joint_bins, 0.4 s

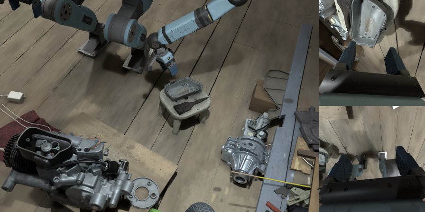R joints 67 32 -83 113 -110 93 -100, 479 -99 618, 0 0 -100, 0 -100 0, 94. L joints 6 61 -72 110 20 -82 36, 213 443 303, -8 46 -88, -53 -77 -36, 63. Torso joints 5. Camera 1377 787 1451, -62 -20 -76, -39 92 7

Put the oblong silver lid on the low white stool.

128 128 128 128 128 128 128 255 130 146 135 157 140 114 128 240 128
